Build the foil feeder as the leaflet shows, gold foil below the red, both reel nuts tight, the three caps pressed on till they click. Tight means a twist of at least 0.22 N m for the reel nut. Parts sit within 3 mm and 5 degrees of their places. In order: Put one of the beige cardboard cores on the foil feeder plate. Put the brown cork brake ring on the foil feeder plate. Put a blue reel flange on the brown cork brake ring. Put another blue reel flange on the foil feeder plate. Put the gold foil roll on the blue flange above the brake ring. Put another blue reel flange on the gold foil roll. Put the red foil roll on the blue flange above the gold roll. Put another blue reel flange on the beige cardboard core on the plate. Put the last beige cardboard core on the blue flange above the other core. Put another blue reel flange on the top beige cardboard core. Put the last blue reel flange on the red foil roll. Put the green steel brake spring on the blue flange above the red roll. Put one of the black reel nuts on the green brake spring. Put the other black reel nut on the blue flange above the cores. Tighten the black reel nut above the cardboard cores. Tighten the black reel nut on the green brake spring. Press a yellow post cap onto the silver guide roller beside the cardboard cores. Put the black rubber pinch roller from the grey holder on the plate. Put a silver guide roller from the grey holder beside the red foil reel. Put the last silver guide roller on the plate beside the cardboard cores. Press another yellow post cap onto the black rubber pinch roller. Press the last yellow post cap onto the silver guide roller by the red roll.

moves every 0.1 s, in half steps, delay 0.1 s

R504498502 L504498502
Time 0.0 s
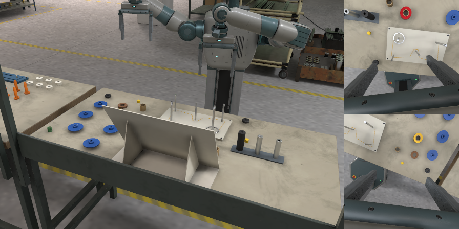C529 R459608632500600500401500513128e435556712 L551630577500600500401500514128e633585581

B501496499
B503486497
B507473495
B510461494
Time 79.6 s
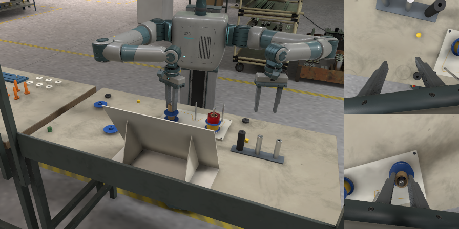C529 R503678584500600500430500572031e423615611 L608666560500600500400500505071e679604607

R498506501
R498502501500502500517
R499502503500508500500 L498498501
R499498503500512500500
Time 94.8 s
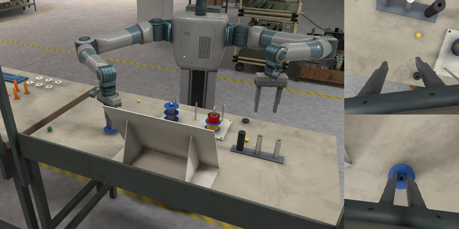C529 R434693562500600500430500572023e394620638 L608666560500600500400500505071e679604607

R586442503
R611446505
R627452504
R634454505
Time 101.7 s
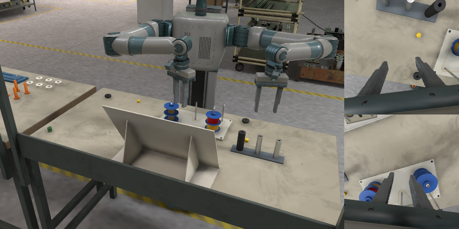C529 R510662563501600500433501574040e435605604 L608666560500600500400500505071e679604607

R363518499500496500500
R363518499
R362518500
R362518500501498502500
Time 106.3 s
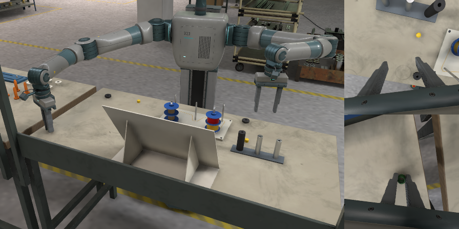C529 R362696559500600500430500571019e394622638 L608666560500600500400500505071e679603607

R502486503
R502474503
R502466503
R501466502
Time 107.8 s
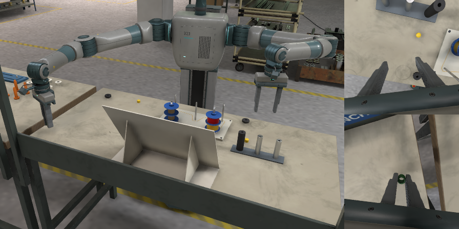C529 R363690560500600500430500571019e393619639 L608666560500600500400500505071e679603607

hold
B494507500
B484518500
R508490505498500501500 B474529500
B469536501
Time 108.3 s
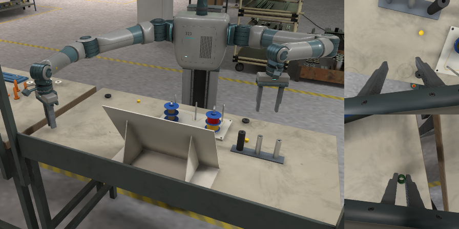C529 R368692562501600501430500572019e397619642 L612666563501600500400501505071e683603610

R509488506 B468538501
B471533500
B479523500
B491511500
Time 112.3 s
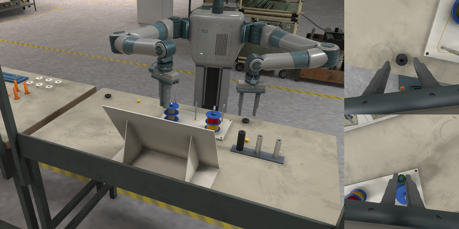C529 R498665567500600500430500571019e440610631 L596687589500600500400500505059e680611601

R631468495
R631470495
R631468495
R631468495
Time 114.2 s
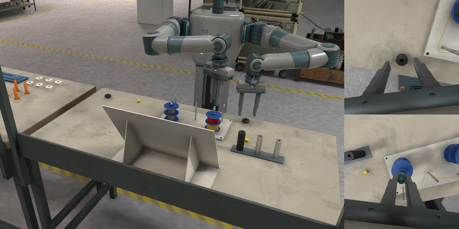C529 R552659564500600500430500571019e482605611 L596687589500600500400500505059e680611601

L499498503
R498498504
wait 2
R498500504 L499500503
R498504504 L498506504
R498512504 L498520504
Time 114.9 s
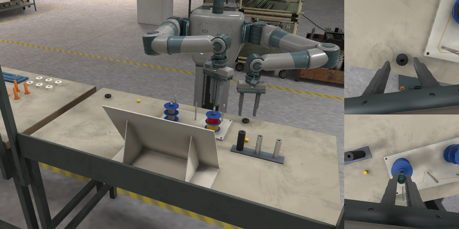C529 R552659564500600500430500571019e482605611 L597687589500600500400500505059e680612601

R498522504 L496534505
R498530504 L498542504
R498534504 L498542504
R498536504 L499530503
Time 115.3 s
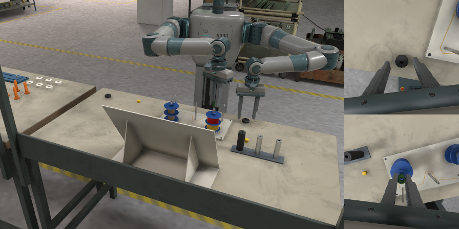C529 R552662564500600500430500571019e481607611 L596692589500600500400500505059e680615601

R498532504 L498516501498498501467
R499526503 L498506501498494501500
R499518503 L499500503499488498500
hold
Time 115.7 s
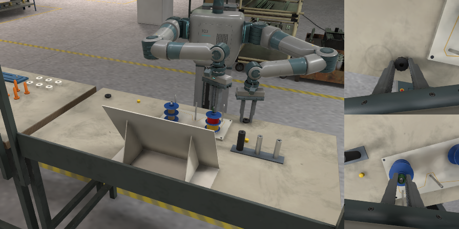C529 R552668564500600500430500571019e481610611 L596696589500600500400500503034e680617601

R498502501500500500517 L498498501500494500500
R497500502500506500500
R499496503500512500500 L498498501500498500490
R499486503 L498490504
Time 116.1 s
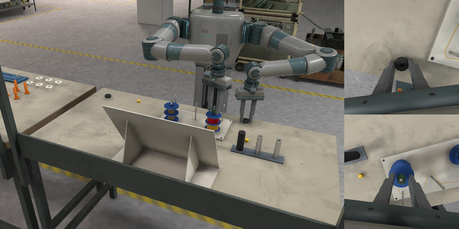C529 R552670564500600500431500572036e481611611 L596696589500600500400500499034e680617601

R498472504 L497480502499494498500
R493446507 L490462499500480500500e489478493
R482428513 L485450495500458500500e488472491
R458434528 L475446490500430500500e479470485
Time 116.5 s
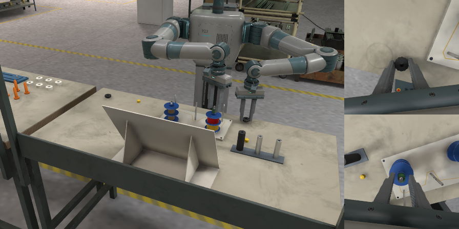C529 R551666564500600500434500575036e481609611 L596694589500600500400500495034e679616601

R431456545 L467450485500408500500
R404484558500498500500 L461456482500394500500
R389498568 L457458479500386500500
R382510575e378508554 L460460480500384500500
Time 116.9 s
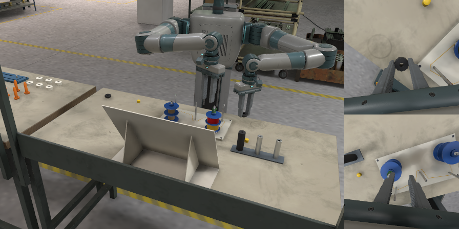C529 R542657570500600499434500575036e470605614 L591685587500600500414500449034e675611598

R379516579503498501500e379514560 L460460480500382500500
R380516580503498501500 L461460482500382500500
R380516580503496501500 L460462480498382501500
R379518579 L460462480498384501500e457474484
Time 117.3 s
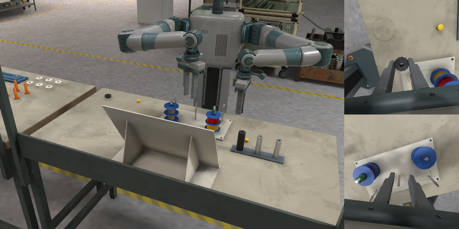C529 R522659583500600499433501574036e449607624 L584679583500600501467501405034e668608595

R379520579 L460462480498384501500
R379520579502498499500 L460460480500382500500
R381522578e399516604 L460460480500382500500
R381524578501496502500 L460462480500382500500
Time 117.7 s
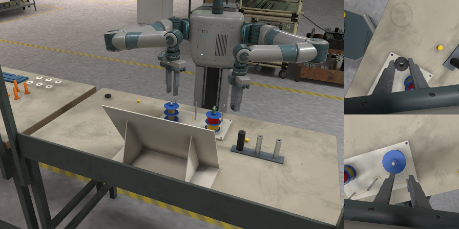C529 R501663596500600499431501573036e430610640 L577673579500600500536500407034e661603592

R383526577501496502524 L461464479500382500500
R383526577 L462466481500382500500
R383526577 L461468479500382500500
R383524577501498502500 L461470479500382500500
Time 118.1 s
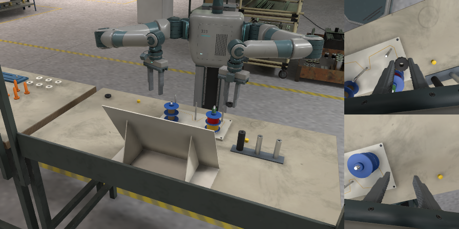C529 R481667609500600499430501571060e414613660 L570666575500600501588500452034e654599590

R384526575 L461470479500382500500e455472492
R384524575501496502500 L464470480497382499500e456470494
R384524575 L462470481497382499500e455470495
R385524577 L462472481500382500500e453472496
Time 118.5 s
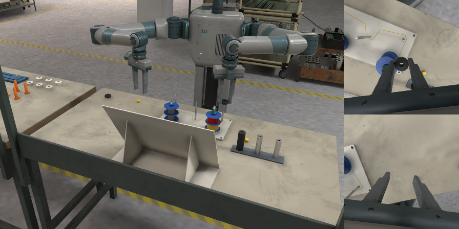C529 R460672621500600499429501570060e403615684 L563661571500600500598500520034e647594589

R385524577500498500500 L461472479500384500500
R384526575 L463474478500384500500
R384524575500498500500 L464476480498388501500
R384524575501496502500 L471490483498402501500
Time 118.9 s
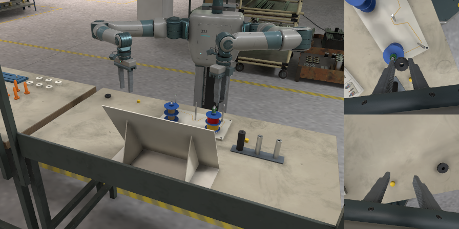C529 R440677634501600499428501569060e399614709 L556657568500600500562500578034e639589589

R388524573 L478506488498422501500
R398530567 L486516492500450500500
R413534558 L495518496500472500500
R441530541
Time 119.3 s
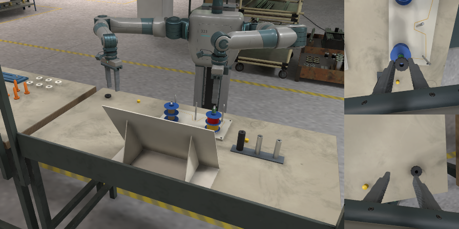C529 R421682647501600500427501568060e399611729 L552657565500600500517500598034e634588588

R465522524 L503506501
R487512510
hold
hold
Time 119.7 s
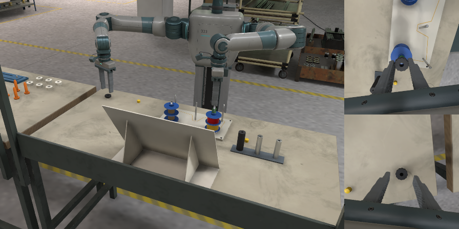C529 R413686652500600500427500568060e401610736 L551659565500600500512500599034e634589588

R501498502500498500500
hold
hold
hold
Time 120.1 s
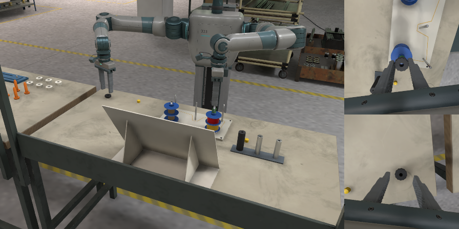C529 R412687652500600500426500568060e401610736 L551659565500600500512500599034e634589588

hold
R504496502
R507496500 L505498501
hold
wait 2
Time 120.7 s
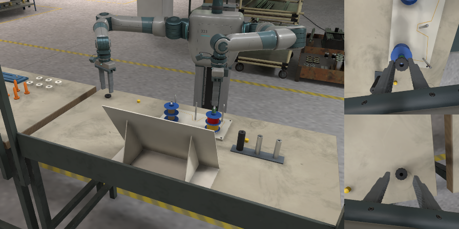C529 R413687652500600500426500567060e401610736 L552659565500600500512500599034e634589588

hold
R504502502
R504508502 L503500501501500502500
R504524502 L504506500
R503536501 L504510500
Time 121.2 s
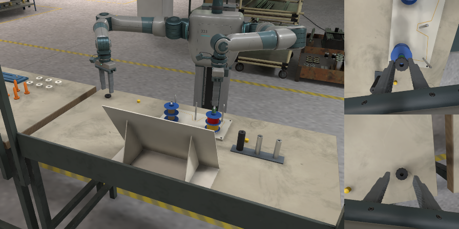C529 R413687652500600500426500567060e401610736 L552659565500600500512500599034e634589588

R503542501 L503514501
R501540502 L503516501
R502528503 L504512502
R501514502498502501467 L504508502
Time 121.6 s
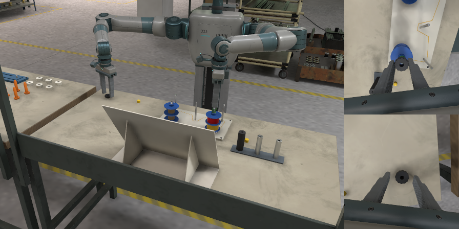C529 R413694652500600500426500567060e400611735 L552661564500600500512500599034e634590588

R503504501498508501500
R503500501500512500500
R503498501500510500500
hold
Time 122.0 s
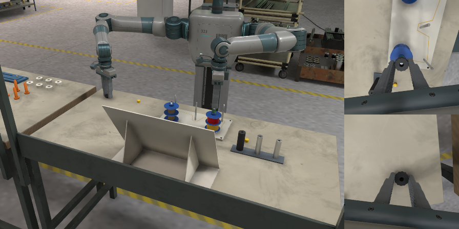C529 R413696652500600500429500570035e400611735 L552662564499600500512500599034e634591588

hold
R503498501500500500490
R503490501
R508480498
R520462487500494500500
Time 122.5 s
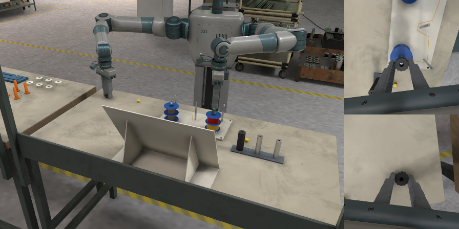C529 R413696652500600500430500572034e400611734 L552662564499600501512500599034e634591588

R540450473501486502500
R566448455501478502500
R587452440500472500500
R600456429500466500500e490516396
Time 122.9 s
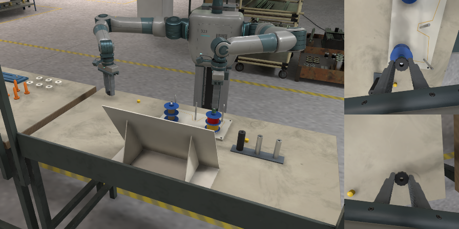C529 R419689648500600500426500567034e400612730 L552662564499600500512500599034e635591588

R605460426500464500500e495512381
R606460424500464500500
R607462423500464500500
R608462424500464500500
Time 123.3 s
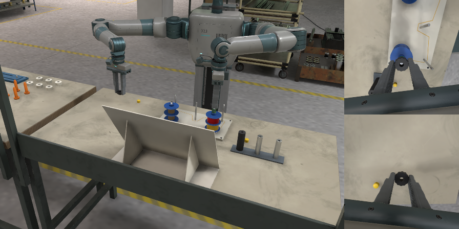C529 R436682635500600500414500550034e399614711 L552662564499600501512500599034e634591588

R608462424499462498500
R608460424499462498500
R607460423499464498500
R608462424500464500500e549492362
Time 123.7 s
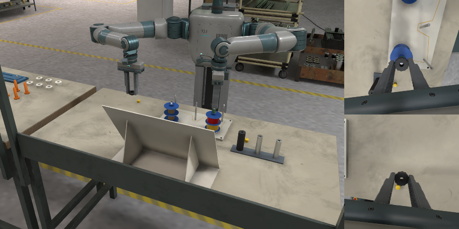C529 R454676622500600500405500530034e402615689 L552662564499600501512500599034e634591588

R607462423500464500500e553488369
R608462424498464501500e563486370
R608462424498464501500e569484376
R608462424497464499500
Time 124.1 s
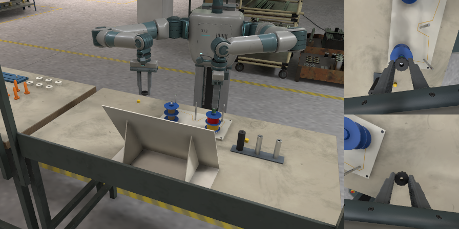C529 R472670608500600501400500509034e411614666 L552662564499600501512500599034e634591588

R608460424499464498500
R607464425499464498500
R603468427500464500500
R591482437498470501500
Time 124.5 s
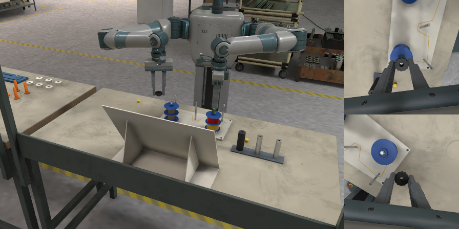C529 R490664595500600500401500487034e424611646 L552662564499600501512500599034e634591588

R573498451498476501500
R545512470497484499500
R524516485
R509512495
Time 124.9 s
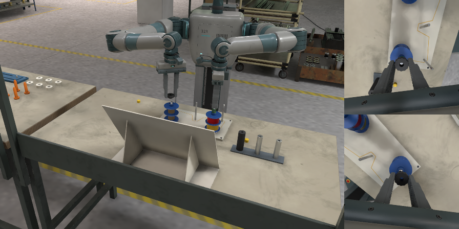C529 R503663585500600500404500472034e435610634 L552662564499600501512500599034e634591588

hold
hold
hold
R502500503 L503502501499544498500
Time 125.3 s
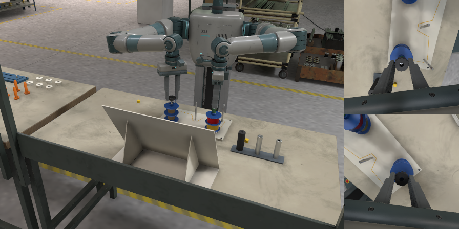C529 R504664584500600500404500471034e436611634 L552662564499600501512500599034e634591588

R501502502 L503502501499590498500
R501506502501500502500 L503502501500624500500
R501510502 L503502501500634500500
R501514502 L503502501498636501500
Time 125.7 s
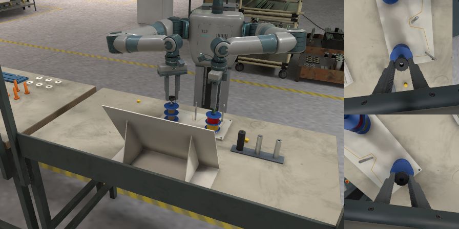C529 R503665584500600500404500471034e436612634 L552662564500600501550499586034e634592587

R501516502 L504502502498638501500
R501512502 L504502502498638501500
R503508501 L504502502500638500500e499512498
L504502502500638500500
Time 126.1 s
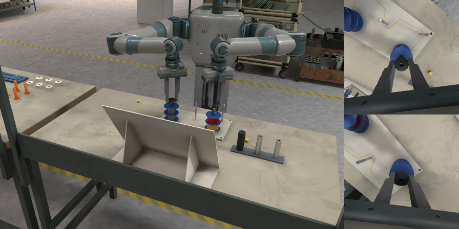C529 R503668584500600500404500471035e436613634 L552662564500600500597500523034e634595587

R503502501500508500500 L503502501500638500500
R503502501500544500500 L503502501500638500500
R503502501500588500500 L503502501500638500500
R503502501500620500500 L503502501500638500500
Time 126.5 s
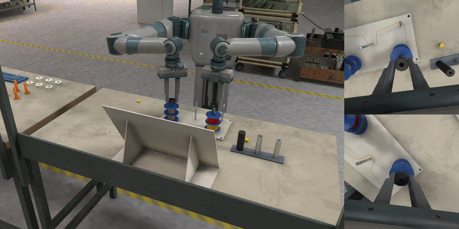C529 R503668584500600500403500478034e436613634 L552662564501600500584500445034e634597587

R503502501500634500500e500498500 L504502500500638500500e496514498
R503502501500636500500 L504502500500638500500
R503502501500638500500 L504502500500638500500
R503502501500638500500 L504502500500638500500
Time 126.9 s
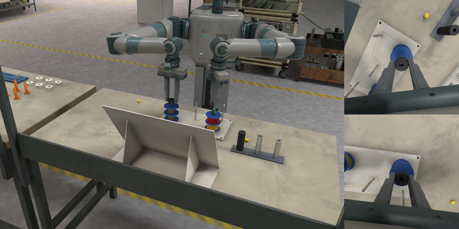C529 R503668584500600500413500549034e436613634 L552662564500600500518500402034e634599586

R503502501500638500500 L504502500500638500500
R501502502500638500500 L504502500500638500500
R501502502500638500500 L504502500500638500500
R501502502500638500500 L504502500500638500500
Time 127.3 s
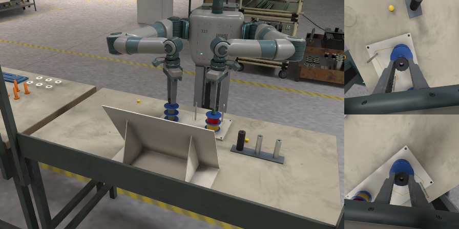C529 R503668584500600500475500597034e436613634 L552662564500600499441500419034e634601586

R501502502500638500500e502498499 L504502500500638500500e499514498
R502502503500638500500 L504502500500636500500
R504502502500638500500 L504502500500636500500
R504502502500638500500 L504502500500638500500
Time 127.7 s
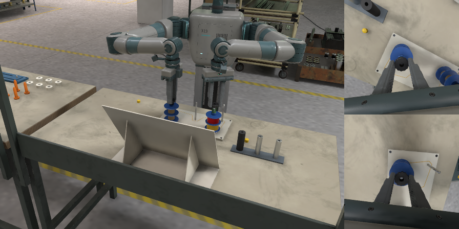C529 R503668584500600500553500585034e436612634 L552662564500600500401500487034e634602586

R504502502500638500500 L504502500500630500500
R502502503500638500500 L504502500500592500500
R502502503500638500500e499498498 L503502501500550500500
R502502503500638500500 Le498496501
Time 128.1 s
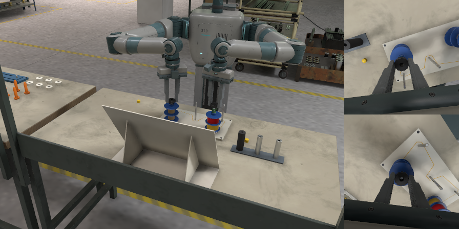C529 R503668584500600500598500520034e436612634 L552662564500600500418500557034e634604586

R504502502500638500500
R504502502500638500500
R504502502500638500500
R504502502500638500500
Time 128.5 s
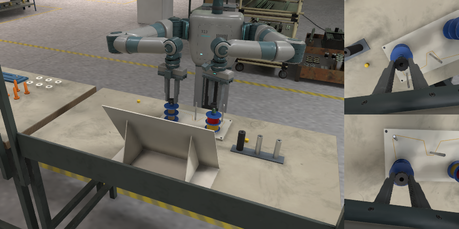C529 R503668584500600500582500442034e436611634 L552662564500600500423500564034e634603586

R504502502500638500500
R504502502500638500500
R504502502500630500500
R504502502500592500500
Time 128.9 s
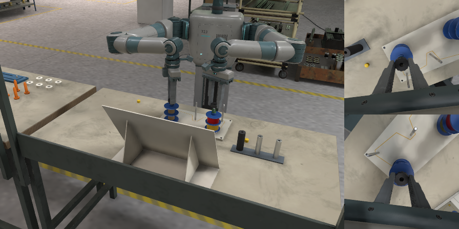C529 R503668584500600500514500401034e436612634 L552663564500600500423500564034e634603586

R504502502500550500500
hold
hold
hold
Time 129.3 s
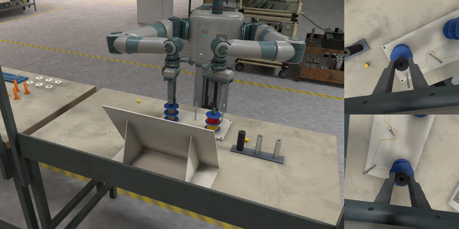C529 R503668584500600500474500403034e436612634 L552663564500600500423500564034e634603586

hold
R503502501500500500514
R503500501500492500513
R503500501500454500500
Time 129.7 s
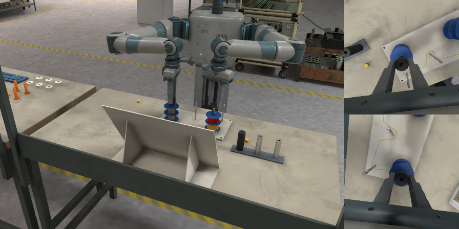C529 R503668584500600500474500404048e436612634 L552663564500600500423500564034e634603586

R503498501500412500500e499496498
R501498502500380500500
R501498502500368500500
R501498502499364498500
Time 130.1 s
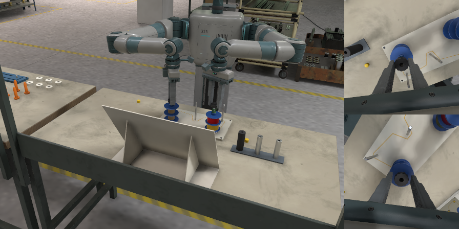C529 R504668584500600500524500403047e436611634 L552662564500600500423500564034e634602586

R503498501499362498500
R503498501500362500500
R501498502498362501500 L503502501500500500515
R501498502500362500500 L503500501500500500513
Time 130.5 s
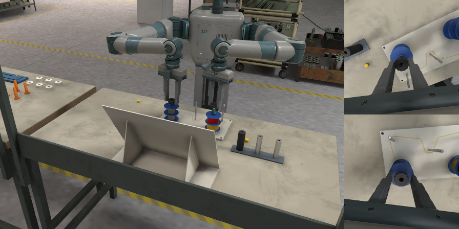C529 R504668584500600500587500451047e436612634 L552663564500600500423500564034e634602586

R501498502500362500500 L503500501500492500500
R502498503500364500500e500500500 L501496502498456501500
R502498503500364500500 L502496503498412501500
R502498503500364500500 L502496503500382500500
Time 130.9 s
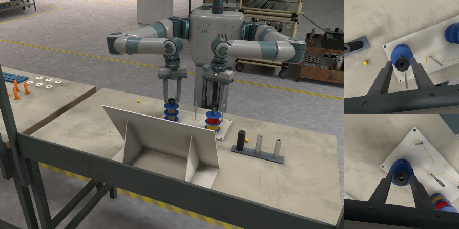C529 R504668584500600500595500530047e436613634 L552663564500600500415500552047e634602586

R501498502500362500500 L501498502500368500500
R501498502500362500500 L500498500500366500500
R501498502500362500500 L501498502500364500500
R501498502500362500500 L501498502500364500500
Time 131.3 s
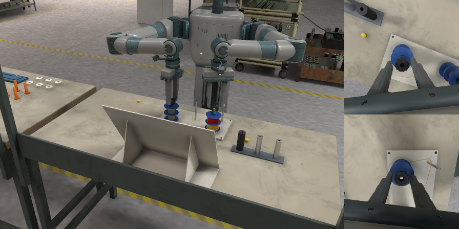C529 R504668584500600500543500590047e436613634 L552663564500600500402500478047e634601586

R501498502500362500500 L502498503500364500500
R501498502500362500500 L501498502500364500500
R501498502500364500500e501496497 L501498502500364500500
R502498503500364500500 L501498502500364500500e498494501
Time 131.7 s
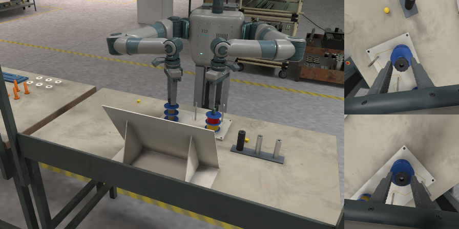C529 R504668584500600500463500593047e436613634 L552663564501600500448500414047e634600586

R501498502500362500500 L502500503500364500500
R501498502500362500500 L502496503498364501500
R501500502500362500500 L502498503498364501500
R501498502500362500500 L501498502500364500500
